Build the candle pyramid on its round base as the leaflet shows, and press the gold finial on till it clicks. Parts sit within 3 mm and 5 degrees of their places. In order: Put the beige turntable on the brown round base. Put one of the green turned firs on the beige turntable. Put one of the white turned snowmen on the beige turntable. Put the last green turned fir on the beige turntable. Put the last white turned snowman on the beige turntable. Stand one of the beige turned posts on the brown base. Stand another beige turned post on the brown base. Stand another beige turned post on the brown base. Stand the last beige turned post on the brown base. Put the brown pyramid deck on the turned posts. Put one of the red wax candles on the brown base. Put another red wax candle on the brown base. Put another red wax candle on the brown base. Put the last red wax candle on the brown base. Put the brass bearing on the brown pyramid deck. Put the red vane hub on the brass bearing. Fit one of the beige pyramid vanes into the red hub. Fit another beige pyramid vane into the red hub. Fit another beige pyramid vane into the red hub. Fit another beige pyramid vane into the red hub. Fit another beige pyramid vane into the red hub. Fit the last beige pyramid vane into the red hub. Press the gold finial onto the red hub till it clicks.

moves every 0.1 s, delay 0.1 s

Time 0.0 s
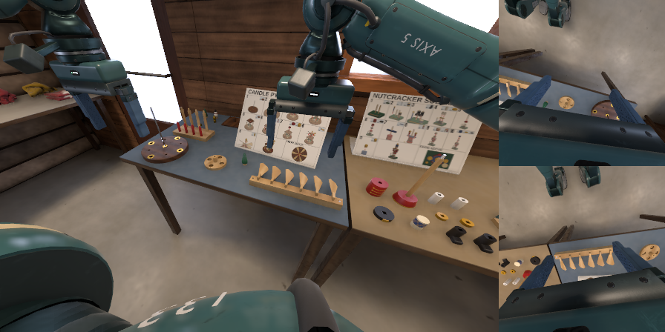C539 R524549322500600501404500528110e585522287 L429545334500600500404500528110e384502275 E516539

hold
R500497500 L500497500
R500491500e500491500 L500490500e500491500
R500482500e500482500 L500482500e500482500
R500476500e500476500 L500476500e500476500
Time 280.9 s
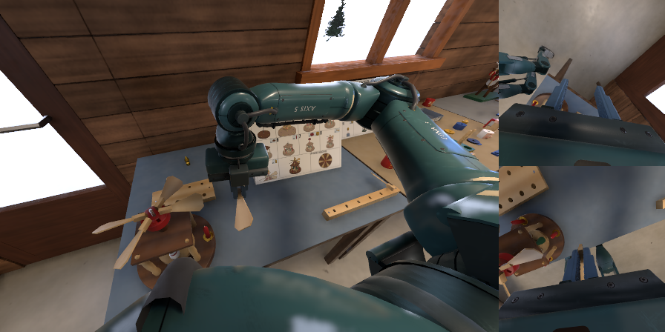C543 R488579308499600503597500526008e559535332 L363570261500600500427500568051e370540190 E480543

R455488485499475500500
R453487485500476501500
R453487485500478501500
R452489485500479501500
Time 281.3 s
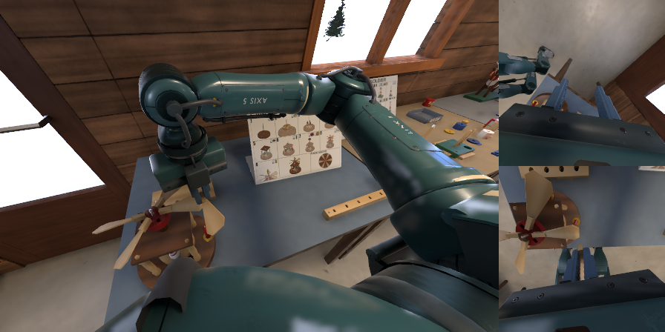C543 R469574302499600502581500558008e537532331 L363570261500600500427500568051e370540190 E480543

R453494485500483500500
R455500486500486500500
R468509490500490501500
R482517495500493501500
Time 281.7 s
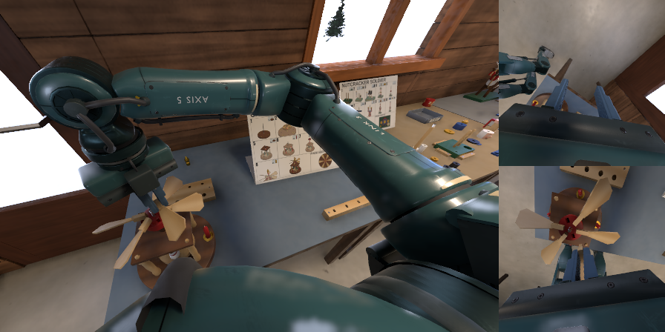C543 R451574296499600501567500574008e520531325 L363570261500600500427500568051e370540190 E480543

R493518499
R498516500
R500509500
hold
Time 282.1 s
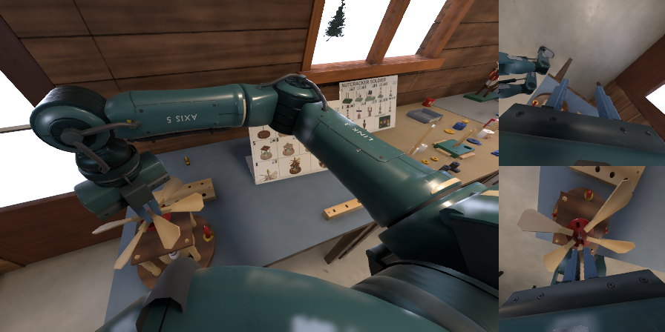C543 R449580295499600501565500576008e518534325 L363570261500600500427500568051e370540190 E480543

hold
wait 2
R500504501500501501500
R501508502499501502500
R501508502
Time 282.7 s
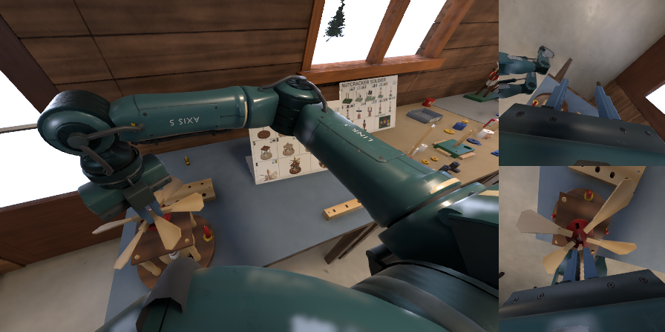C543 R449581296497600501566501575008e519535325 L363570261500600500427500568051e370540190 E480543

R500505501
R499504500
R499504499
R500505500
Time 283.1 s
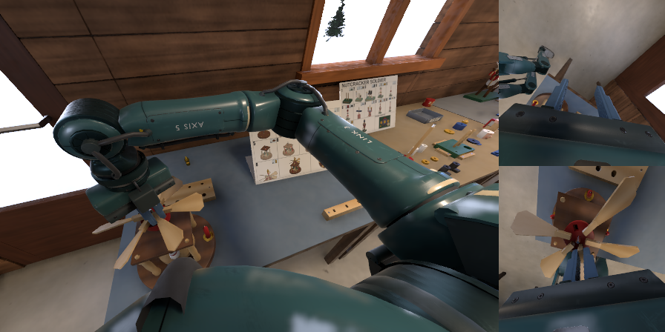C543 R449584296497600500566502575008e520537326 L363570261500600500427500568051e370540190 E480543

R500506500
R500506500
R500506500
hold
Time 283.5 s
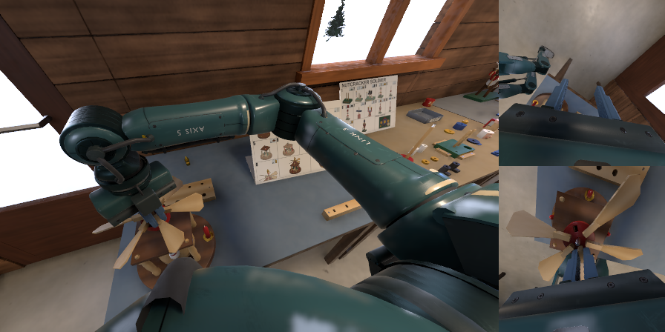C543 R449586296497600500566502575008e520538326 L363570261500600500427500568051e370540190 E480543

R500501500500499500500
hold
hold
R500501500500500500504
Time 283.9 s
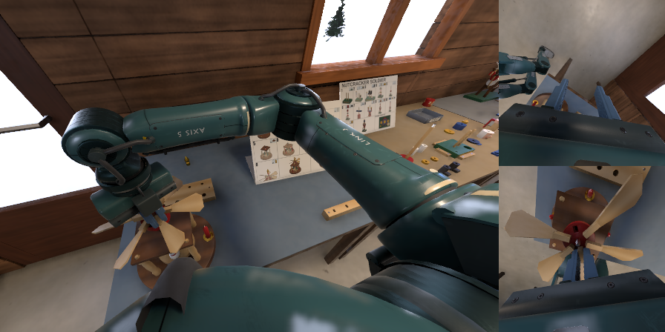C543 R449586296497600501565502576008e520538326 L363570261500600500427500568051e370540190 E480543

hold
hold
hold
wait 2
R501489500
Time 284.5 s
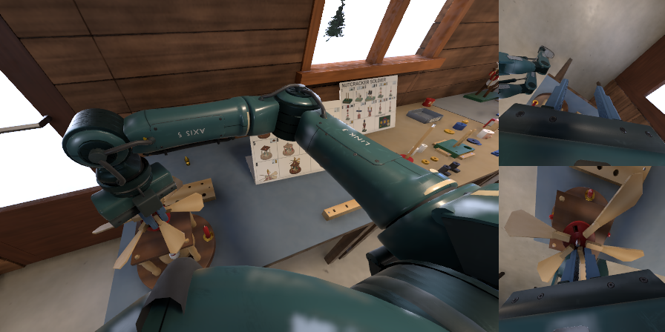C543 R449586296497600500565502576012e520538326 L363570261500600500427500568051e370540190 E480543

R503479501500500500510
R511474504500501500500
R522477507
R539488512500502499500
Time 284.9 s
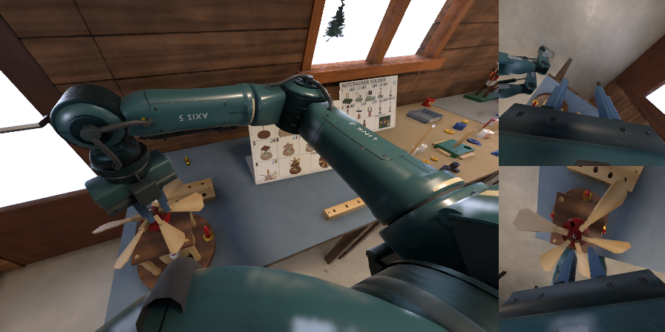C543 R454577298497600501566502575022e524533327 L363570261500600500427500568051e370540190 E480543

R552498517499503499500
R558506519499503499500
R560510519500503499500
R559512518500504499500
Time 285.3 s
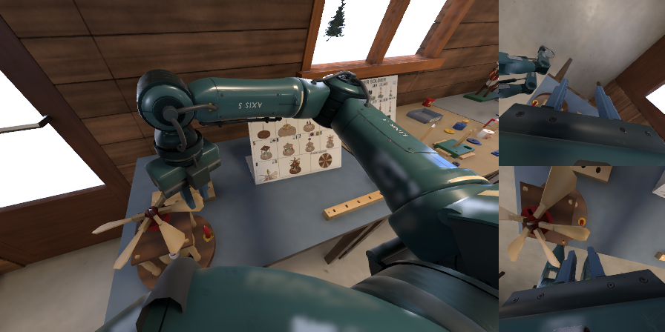C543 R477578305497600500569502572022e548536332 L363570261500600500427500568051e370540189 E480543

R560513519499504499500
R559512519499504499500
R560513520499505498500
R560512519500505498500
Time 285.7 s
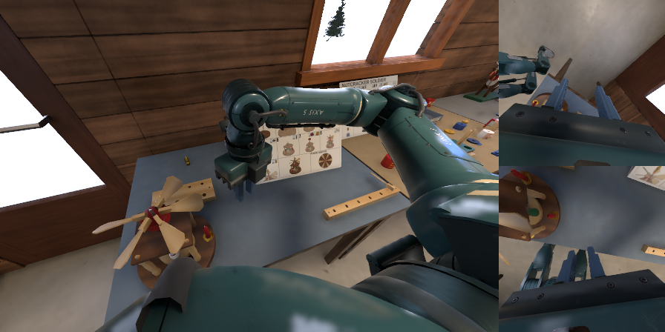C543 R502583313498600500574502568022e576540328 L363570261500600500427500568051e370540189 E480543

R559512519500505498500
R560512519500506499500e562502463
R560512519499506499500e557500458
R559512518499506499500
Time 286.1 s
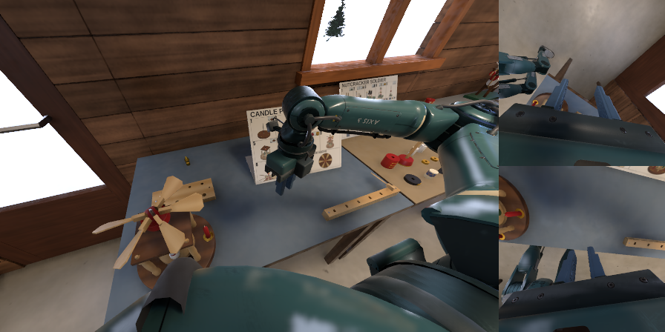C543 R527588321499600499579501561022e602542313 L363570261500600500427500568051e370540189 E480543

R559512519500506498500
R559511519500506498500
R559511519500506499500
R558512518499506499500
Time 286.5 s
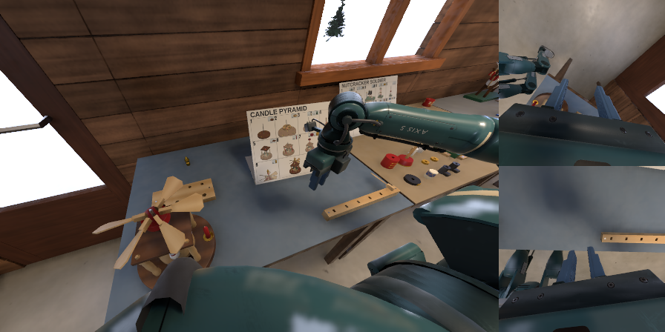C543 R552594329500600499584501554022e618542294 L363570261500600500427500568051e370540189 E480543

R559512519499506498500
R559512519500506498500
R559511519500506499500
R559511518500505499500
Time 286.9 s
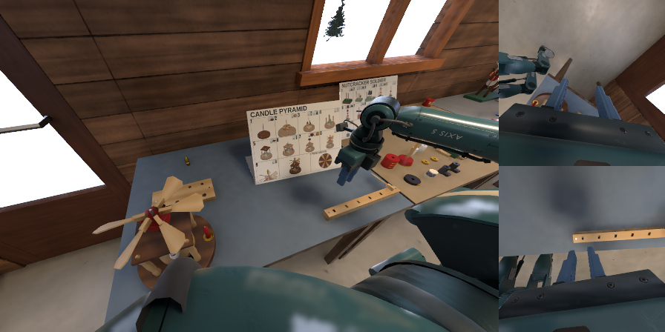C543 R577599337501600497589500546022e624540281 L363570261500600500427500568051e370540189 E480543

R558512518500505499500e506499486
R559512519500505499500e503501492
R558511519500505499500e501502497
R559511519500504499500
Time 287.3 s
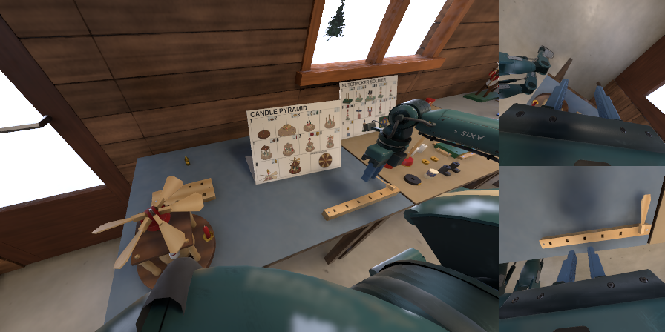C543 R602603345502600497592500540022e625539276 L363570261500600500427500568051e370540190 E480543

R559513518500504499500
R558514519500504499500
R555517518500503499500
R547522516500502499500
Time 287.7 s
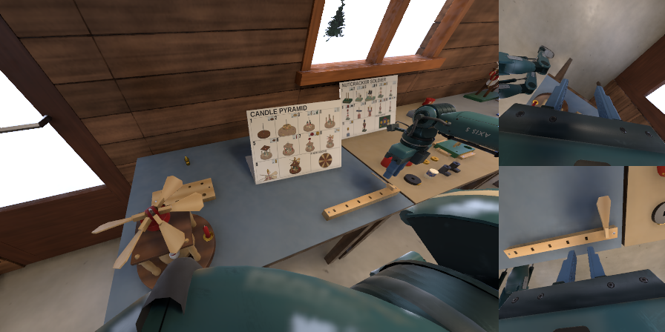C543 R626609353502600496594500535022e624540281 L363570261500600500427500568051e370540190 E480543

R538527512
R521527507500501500500
R508522503
R500513501
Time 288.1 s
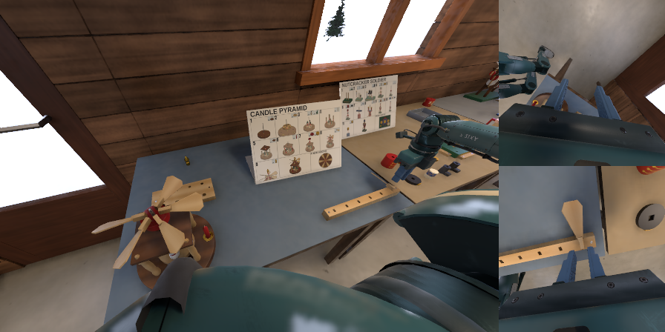C543 R637619356502600495594500533022e621543288 L363570261500600500427500568051e370540190 E480543

hold
hold
hold
hold
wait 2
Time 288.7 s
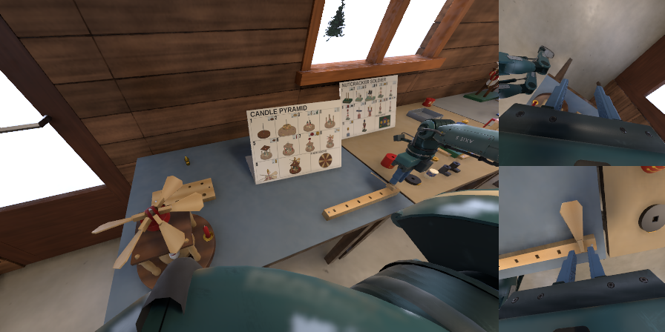C543 R637621356502600496594500533022e621544288 L363570261500600500427500568051e370540190 E480543

R499500501
hold
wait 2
R500504500
R501509500
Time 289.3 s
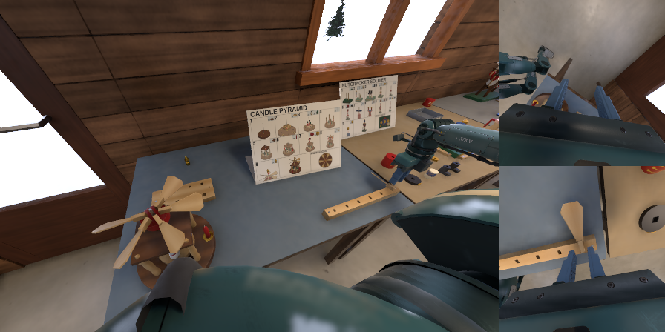C543 R637621356502600496594500533022e621544288 L363570261500600500427500568051e370540190 E480543

R501513499
R500515499
R500515499
R500514499
